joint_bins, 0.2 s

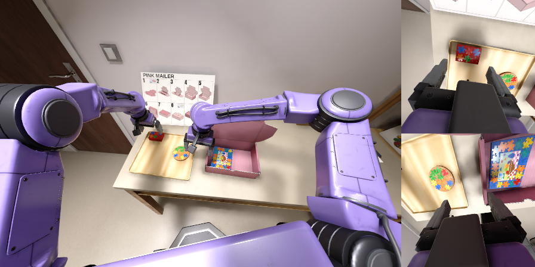R joints 110 33 70 110 -53 -84 116, 447 -58 123, 3 9 -100, -33 -94 -10, 91. L joints 130 -8 3 79 20 -46 -4, 627 161 96, 19 -7 -98, -32 -95 0, 94. Torso joints 708. Base. Camera 126 -13 620, 63 -11 -77, -17 -99 0

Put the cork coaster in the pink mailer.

119 100 129 102 131 124 131 255 120 127 127 121 128 129 128 254 129 128 128 128
